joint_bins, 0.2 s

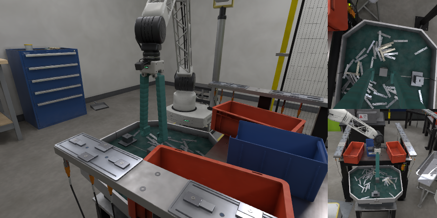R joints -21 24 105 0 51 20, 771 264 126, 0 1 -100, 1 -100 -1, 66. Torso joints 180. Camera 1304 721 510, -75 -56 -36, -61 80 1

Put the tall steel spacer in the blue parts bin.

128 129 129 128 127 128 89 128
